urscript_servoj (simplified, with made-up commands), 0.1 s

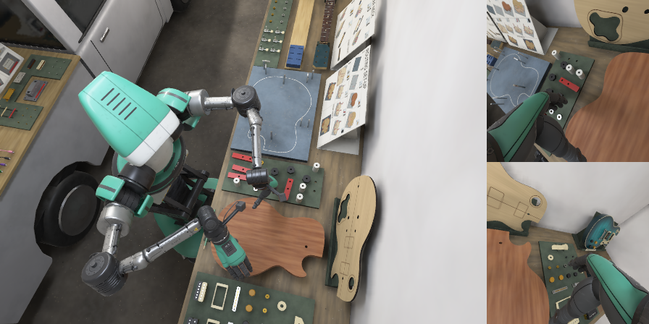R joints 143 53 -114 111 82 -90 85, 510 -231 250, 0 0 -100, 85 -53 0, 96, tips 15 -12 123, 21 106 124, 4 106 125, -13 107 122, -28 104 102. L joints 111 21 -91 86 94 -103 135, 504 16 158, -15 -40 -91, -30 -85 42, 96, tips 15 13 123, 22 -105 124, 4 -106 125, -13 -107 122, -28 -104 102. Torso joints 230. Base. Camera 660 -337 1303, -23 37 -90, 92 39 -8
right: servoj([2.4924, 0.9180, -1.9840, 1.9420, 1.4292, -1.5755, 1.4788])
right: rq_move(0)
right: set_thumb([0.015, -0.012, 0.123])
right: set_index([0.021, 0.106, 0.124])
right: set_middle([0.004, 0.106, 0.125])
right: set_ring([-0.013, 0.107, 0.122])
right: set_little([-0.028, 0.104, 0.102])
left: servoj([1.9411, 0.3580, -1.5822, 1.5024, 1.6370, -1.8060, 2.3592])
left: rq_move(0)
left: set_thumb([0.015, 0.013, 0.123])
left: set_index([0.022, -0.105, 0.124])
left: set_middle([0.004, -0.106, 0.125])
left: set_ring([-0.013, -0.107, 0.122])
left: set_little([-0.028, -0.104, 0.102])
set_torso([0.230])
set_base([0.000, 0.000, 0.0000])

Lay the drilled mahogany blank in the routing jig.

right: servoj([2.4405, 0.8964, -1.9765, 1.8575, 1.4921, -1.5624, 1.4774])
right: rq_move(2)
right: set_thumb([0.015, -0.008, 0.124])
right: set_index([0.021, 0.101, 0.125])
right: set_middle([0.004, 0.101, 0.125])
right: set_ring([-0.013, 0.102, 0.122])
right: set_little([-0.028, 0.101, 0.104])
left: servoj([1.9128, 0.4051, -1.5537, 1.5275, 1.6618, -1.7662, 2.4120])
left: rq_move(10)
left: set_thumb([0.015, 0.008, 0.125])
left: set_index([0.021, -0.096, 0.126])
left: set_middle([0.004, -0.101, 0.125])
left: set_ring([-0.013, -0.102, 0.122])
left: set_little([-0.027, -0.101, 0.104])
set_base([0.000, 0.000, 0.0002])
